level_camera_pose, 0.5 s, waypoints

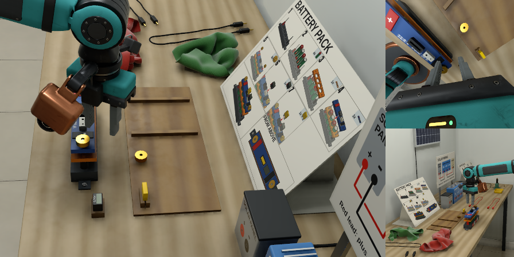R -104 591 674, -1 100 1, 95 1 -33, 40. Camera 719, 7 65 75, 99 -11 0
R474648419499600501595501467040

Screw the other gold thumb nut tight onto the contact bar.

R483653422500600501580500560040
